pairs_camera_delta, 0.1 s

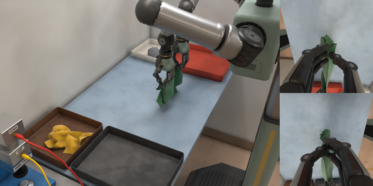R 210 -148 1566, 0 83 56, 88 27 -40, 0, tips 0 -5 146, 23 -1 144, 0 11 149, -23 -1 146. L 117 -48 1423, 0 83 56, -88 -27 39, 2, tips 0 16 145, 23 0 146, 0 -4 148, -23 0 146. Base. Camera 933, 0 -83 -56

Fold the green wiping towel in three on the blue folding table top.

R: position x=-8 y=+5 z=+9 rotation rx=+0.0 ry=+0.0 rz=+0.1 grip=+1 thumb thumb_x=+0 thumb_y=+13 thumb_z=-6 index index_x=+0 index_y=+0 index_z=+0 middle middle_x=+0 middle_y=-12 middle_z=-5 ring ring_x=+0 ring_y=-3 ring_z=-2 | L: position x=-9 y=+6 z=+11 grip=-2 thumb thumb_x=+0 thumb_y=-5 thumb_z=-1 index index_x=+0 index_y=+1 index_z=+0 middle middle_x=+0 middle_y=+7 middle_z=-3 ring ring_x=+0 ring_y=+2 ring_z=-1 | base forward=+0 left=+0 turn_left=+0.0
